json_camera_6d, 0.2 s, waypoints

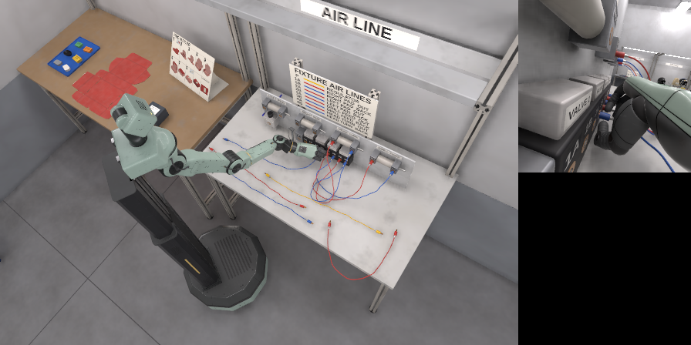R 353 -107 2194, 74 22 64, 61 20 -77, 12, tips 22 35 129, 23 78 130, 8 53 90, -13 49 79. Base. Camera 1925, -15 -49 -86
{"arm": {"position": [0.353, -0.107, 2.194], "rotation": [0.299, -0.954, -0.016, 0.607, 0.203, -0.768], "gripper": 0.012, "thumb": [0.022, 0.035, 0.129], "index": [0.023, 0.078, 0.130], "middle": [0.008, 0.053, 0.090], "ring": [-0.013, 0.049, 0.079]}, "base": [0.000, 0.000, 0.000]}

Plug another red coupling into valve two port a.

{"arm": {"position": [0.343, -0.109, 2.185], "rotation": [0.299, -0.954, -0.016, 0.607, 0.203, -0.768], "gripper": 0.012, "thumb": [0.022, 0.034, 0.129], "index": [0.023, 0.079, 0.130], "middle": [0.008, 0.052, 0.089], "ring": [-0.013, 0.049, 0.079]}, "base": [0.000, 0.000, 0.000]}
